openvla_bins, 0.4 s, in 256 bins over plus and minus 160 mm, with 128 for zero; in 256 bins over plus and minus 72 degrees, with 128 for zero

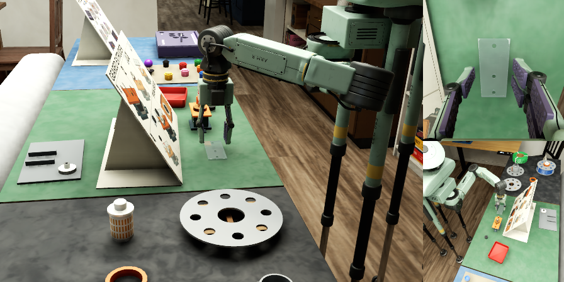R 7 -15 1258, -2 91 41, 99 -4 13, 54. Base. Camera 549, 1 -91 -41

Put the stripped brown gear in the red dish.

113 71 164 128 128 128 114 128 128 128
